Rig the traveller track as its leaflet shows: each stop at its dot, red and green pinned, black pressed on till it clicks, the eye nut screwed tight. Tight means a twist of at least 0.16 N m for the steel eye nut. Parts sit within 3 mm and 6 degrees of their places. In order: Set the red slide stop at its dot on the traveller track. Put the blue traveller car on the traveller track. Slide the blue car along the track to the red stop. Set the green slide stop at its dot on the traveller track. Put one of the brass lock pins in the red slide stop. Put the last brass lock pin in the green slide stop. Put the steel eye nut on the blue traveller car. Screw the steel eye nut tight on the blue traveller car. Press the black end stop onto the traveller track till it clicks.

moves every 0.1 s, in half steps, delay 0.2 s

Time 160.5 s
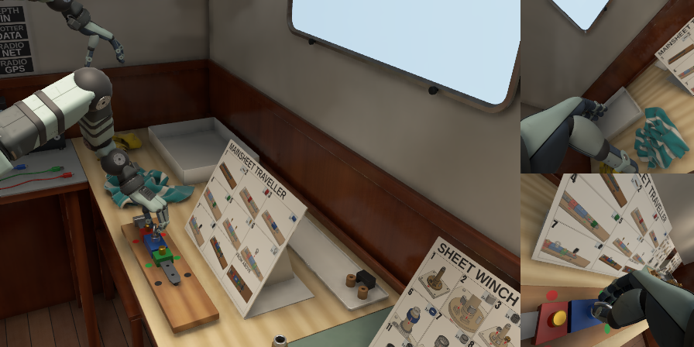C526 R438685542500600500594500466009t513527604i517548604m503550604r490553602e414584514 L395594610499600500421499439080t513510603i518411604m503411605r489410602e307541580

R500498498500498500500t500502499i500501500
R500488498500480500500t499501500i500502501
R498476498500458500500e513468472
R496470496500426500500t499500500m500501500
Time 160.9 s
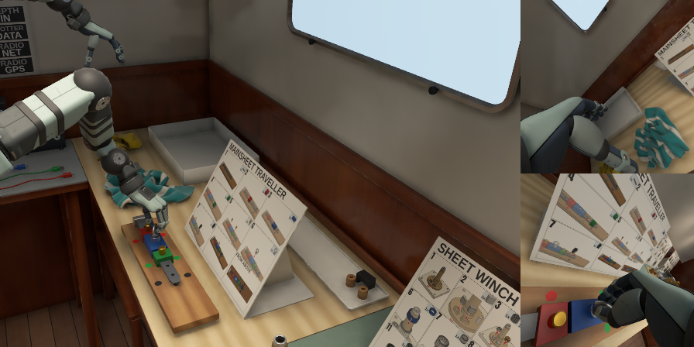C526 R437685542500600500595500467009t513528604i517548604m503550605r490553602e413585514 L395594610499600500421499439080t513510603i518411604m503411605r489410602e307541580

R490474494500398500500t500498501i500503501m500502501r499500500
R500498496500500500500
Rt500498500
Ri500501500
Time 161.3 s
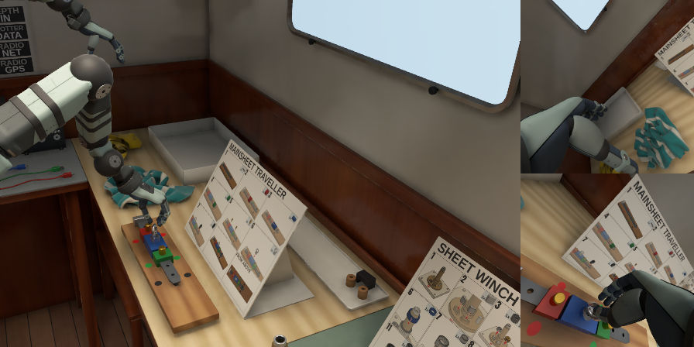C526 R437680541501600499598499519011t512527604i517551605m503551605r490552602e417575505 L395594610499600500421499439080t513510603i518411604m503411605r489410602e307541580

hold
hold
R496498494500494500500
R492490492500464500500
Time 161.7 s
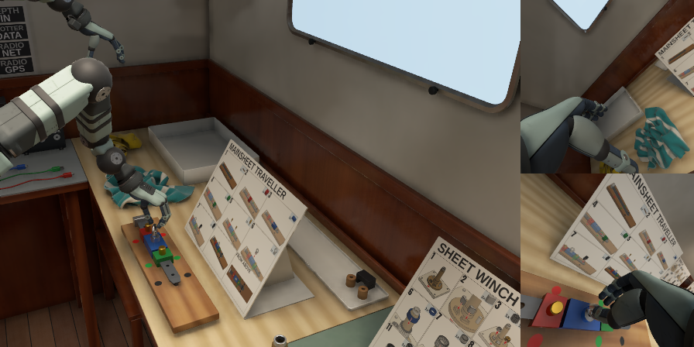C526 R437681542500600499600500496014t513526604i517552606m503552606r489552602e415578509 L395595610499600500421499439080t513510603i518411604m503411605r489410602e307541580

R488484492502432500500
R488488492502414500500
R490496494500412500500e550484413
R492500494500412500500e542484415
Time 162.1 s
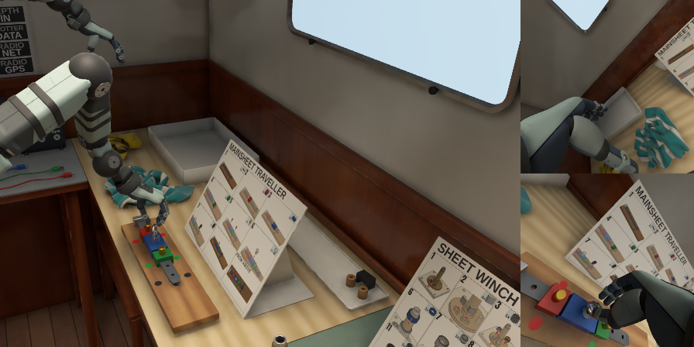C526 R435679541500600500596500529014t513526604i517552606m503552606r489552602e417574504 L395594610499600500421499439080t513510603i518411604m503411605r489410602e307541580

R494500492500410502500e525480428
R494498492502410502500e525492430
R494496492502404502500e533510427
R498496490502396500500e533522439
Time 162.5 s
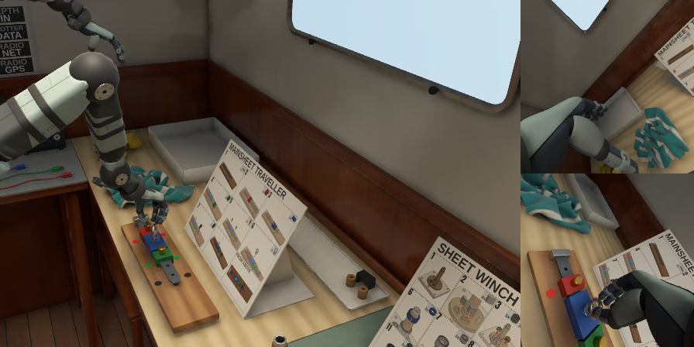C526 R434680539500600499559500581014t513526604i517552606m503552606r489552602e425570488 L396594609499600500421499439080t513510603i518411604m503411605r489410602e307541580

R500498490502388500500e525526466
R500502490500382502500
R502502488500378502500
R504500488500376500500
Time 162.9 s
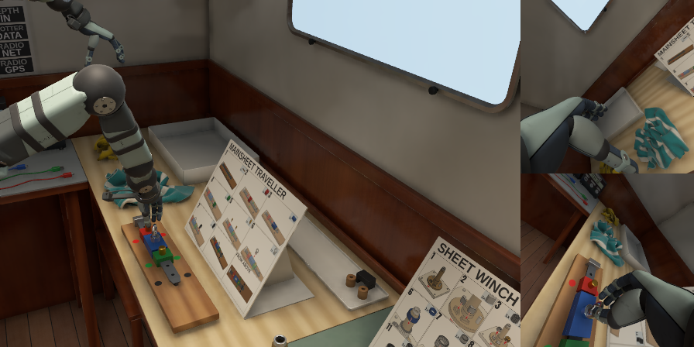C526 R434679537501600500487500599014t513526604i517552606m503552606r489552602e430572476 L396594609499600500421500439080t513510603i518411604m503411605r489410602e307541580

R506498490500378500500
R506498492500378500500
R506504492498394500500
R504514496498424500500
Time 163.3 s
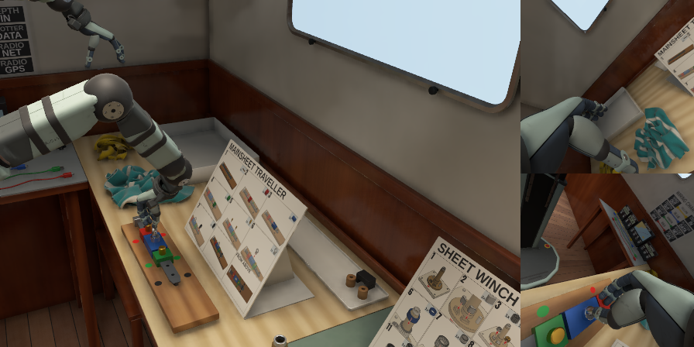C526 R436679535500600501414500552014t513526604i517552606m503552606r489552602e431579485 L396594610499600500421499439080t513510603i518411604m503411605r489410602e307541580

R502522498498464500500
R496526498500508500500
R492522498500550500500
R490510500500590500500
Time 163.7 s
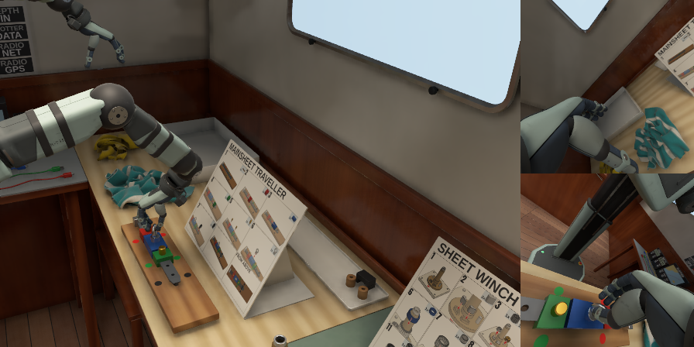C526 R437683535500600500400500509014t513526604i517552606m503552606r489552602e429587496 L396594610499600500421499439080t513510603i518411604m503411605r489410602e307541580

R490502504500614500500
R490498506500620500500e517468426
R490498508500620500500r501499500
R494498510500622500500t500502501
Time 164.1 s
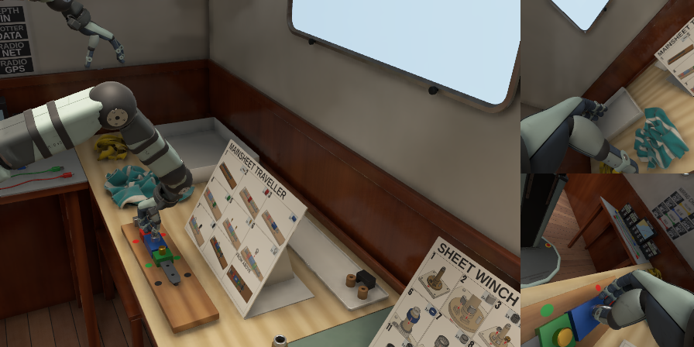C526 R435685536500600500421500561014t512525604i517552606m503552606r489554602e432583487 L396594609499600500421499439080t513510603i518411604m503411605r489410602e307541580

R498498510500620498500r501498499
R500498510500616498500t501503500r500497499
R500500510500608498500
R502500510502596498500r500496499
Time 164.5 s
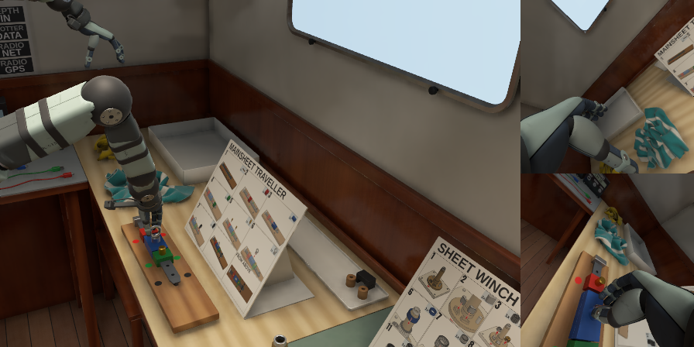C526 R433685538499600499507501600015t512525605i517552606m503552606r490555603e433577477 L396594609499600500421499439080t513510603i518411604m503411605r489410602e307541580

R504500508502588498500
R504500506500584500500t500502499
R504498504500586500500r500496499
R506498502500588498500
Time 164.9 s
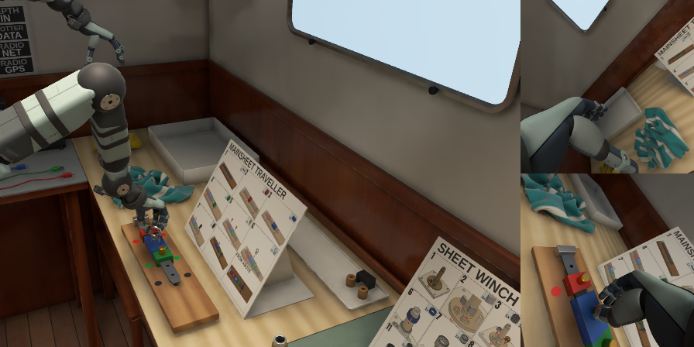C526 R434685540500600500563500577014t513526605i517552606m503552606r490554602e427575489 L396594610499600500421499439080t513510603i518411604m503411605r489410602e307541580

R506500500500596498500r500496499
R508500500500608500500
R508500498500604500500t499502499r500496499
R504500496500580500500e485538534
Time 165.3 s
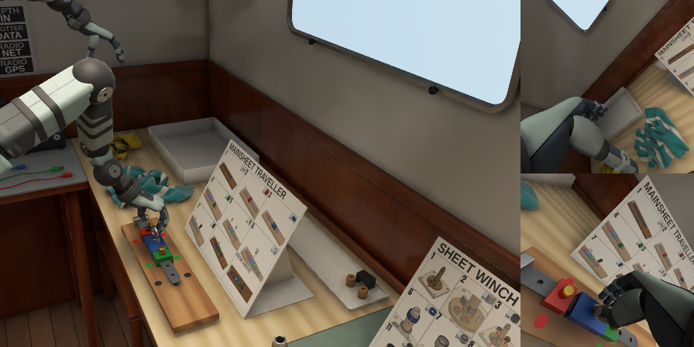C526 R436685541500600501599500515013t513526604i517552606m503552606r489554602e418577506 L395594610499600500421499439080t513510603i518411604m503411605r489410602e307541580

R500500494498548500500r500495498
hold
hold
Rt500499501
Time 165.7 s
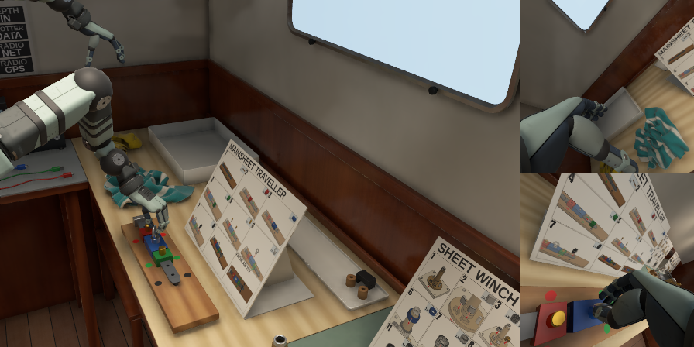C526 R438685541501600500594499466012t513528604i517552606m503552606r489553602e413584514 L396594610499600500421499439080t513510603i518411604m503411605r489410602e307541580

hold
Rr501496499
R498494498500490502500
R498482494500468502500
R496472492500438502500
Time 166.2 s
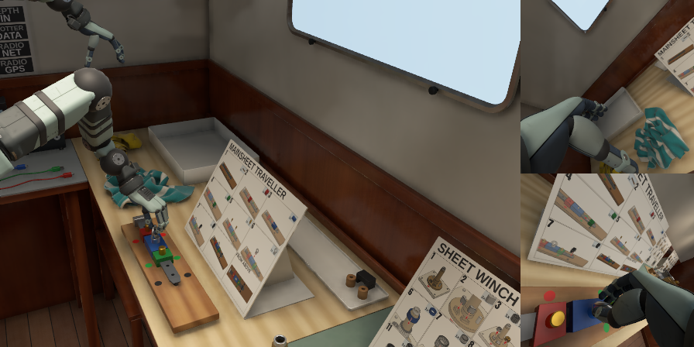C526 R437685541501600500594499465013t512527605i517552606m503552606r489553602e413584514 L396594610499600500421499439080t513510603i518411604m503411605r489410602e307541580

R492472490500406500500r500499500
R492480492502394500500r500503501
R492490492502400502500e552472405
R494496492500410502500e552486403
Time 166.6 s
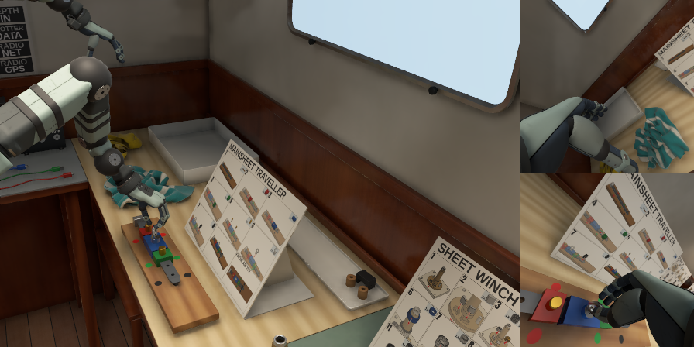C526 R436681540500600500600500508013t512527605i517552606m503552606r490549601e416576506 L395594610499600500421500439080t513510603i518411604m503411605r489410602e307541580

R494500492500414500500e533484421
R494498494502412500500e521486434
R494498494502408502500
R496498492502400502500
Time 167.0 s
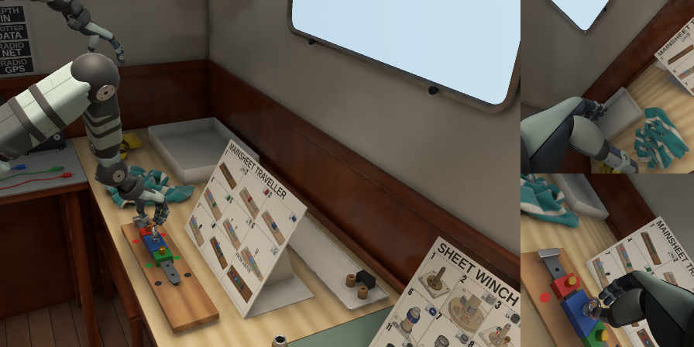C526 R435679539500600500577500563013t512527605i517552606m503552606r490552602e425570488 L396594609499600500421499439080t513510603i518411604m503411605r489410602e307541580

R500498488502390500500
R502498488502382500500
R502500488500378502500
R504500490500378502500
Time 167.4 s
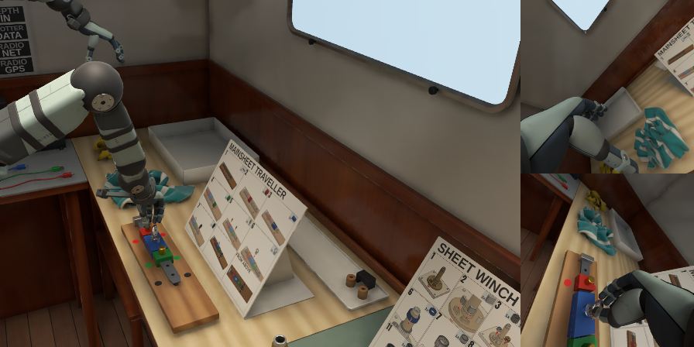C526 R434679537500600500509500600013t512527605i517552606m503552606r490552602e430572476 L395594609499600500421500439080t513510603i518411604m503411605r489410602e307542580

R506500492500378500500
R506500492500378500500
R506500492500382500500
R504508494500406500500
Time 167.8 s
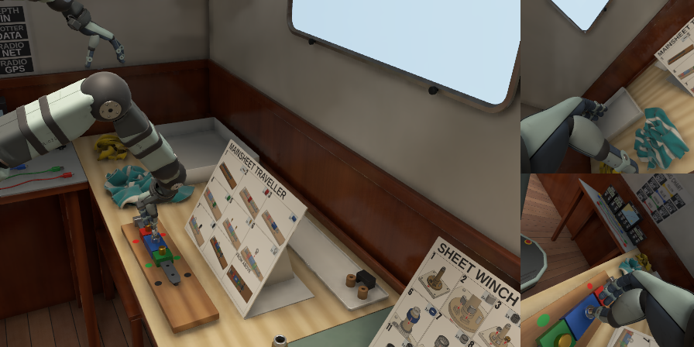C526 R435679535499600500436499577013t512527605i517552606m503552606r490552602e431578483 L396594609499600500421500439080t513510603i518411604m503411605r489410602e307542580

R502518496498442500500
R498524498498488500500
R494524498500528500500
R490516500500572500500
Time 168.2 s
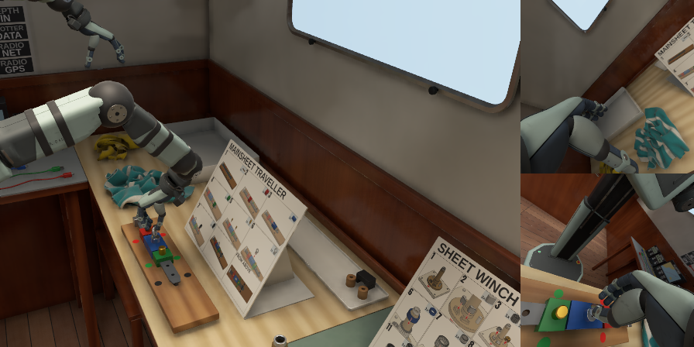C526 R437681534500600500400500509013t512527605i517552606m503552606r490552602e429586496 L396594610499600500421499439080t513510603i518411604m503411605r489410602e307542580

R488504502500604500500
R488498506500618500500e519464426
R488498510500622500500r499500500
R492500512500620498500
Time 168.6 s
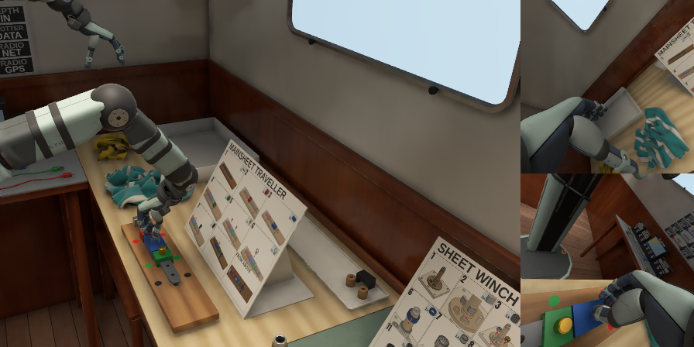C526 R436685535499600499414500551014t512526605i517552606m503552606r490553602e431584489 L396594610499600500421499439080t513510603i518411604m503411605r489410602e307541580

R494500516500622498500r499498499
R500500514500616498500r500497499
R502500512500612498500t500502499
R504498508502604498500
